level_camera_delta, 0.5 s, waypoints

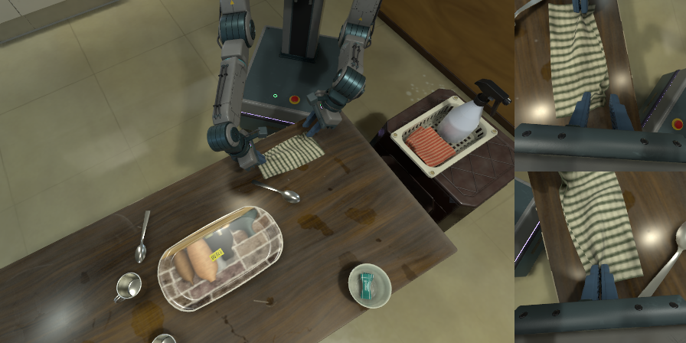R -16 898 475, 47 87 13, 28 0 -96, 3. L 138 865 566, -43 90 -11, -26 0 97, 27. Camera 1418, -3 90 43, 100 3 0

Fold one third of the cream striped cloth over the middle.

R500500500500500500501 L506498506499545503496
